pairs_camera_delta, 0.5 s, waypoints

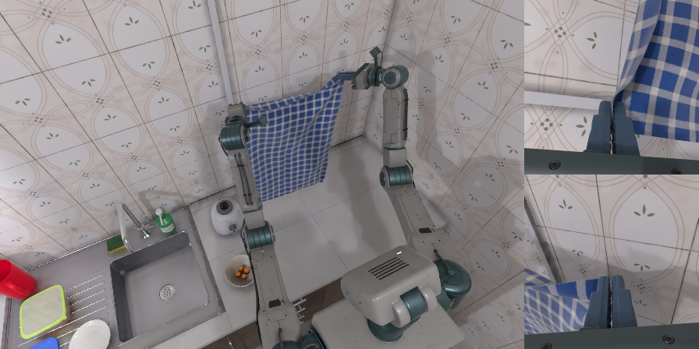R 300 -379 1163, -71 -23 66, 63 -63 45, 2. L -68 -234 1082, 8 -59 81, 22 80 56, 2. Camera 2236, -8 -63 -77

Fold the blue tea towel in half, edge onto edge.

R: position x=+0 y=+0 z=+0 rotation rx=+0.0 ry=+0.0 rz=+0.0 grip=-1 | L: position x=+0 y=+0 z=+0 rotation rx=+0.0 ry=-0.1 rz=+0.1 grip=-2
